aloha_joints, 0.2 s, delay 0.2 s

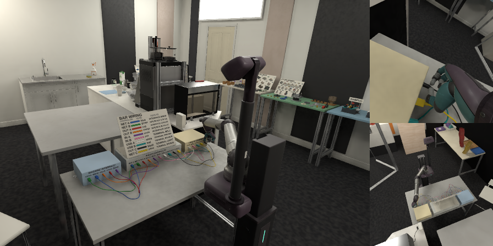R joints 38 80 37 29 121 -64 -93, 701 -391 52, 20 24 -95, -9 -96 -26, 1, tips 17 35 107, 18 57 109, 7 46 62, -10 44 56, -22 42 51. Torso joints 704. Base. Camera -609 924 901, 73 -59 -34, -62 -79 4
[0.661, 1.395, 0.645, 0.513, 2.116, -1.111, -1.623, 0.01, 0.017, 0.035, 0.107, 0.018, 0.057, 0.109, 0.007, 0.046, 0.062, -0.010, 0.044, 0.056, -0.022, 0.042, 0.051, 0.704, 0.000, 0.000, 0.000]

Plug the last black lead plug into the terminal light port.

[0.865, 1.078, 0.614, 1.031, 2.150, -0.995, -1.509, 0.10, 0.017, 0.030, 0.107, 0.017, 0.065, 0.108, 0.007, 0.045, 0.069, -0.010, 0.042, 0.061, -0.021, 0.039, 0.057, 0.704, 0.000, 0.000, 0.000]
